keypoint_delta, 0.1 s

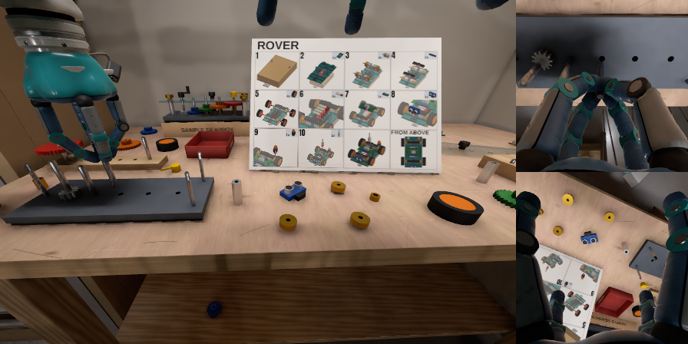R 76 -45 176, 0 100 0, -94 0 33, 126, tips 0 -73 123, 72 0 123, 0 72 123, -72 0 123. L -233 108 257, 0 100 0, 68 0 74, 3, tips 0 6 122, 8 0 123, 0 -10 123, -8 0 123. Base. Head 19 29. Camera 202, 0 48 88, 100 0 0

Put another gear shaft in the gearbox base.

R500500500 L501505500496500496502500503t500491494i483499489m500517489r517500489
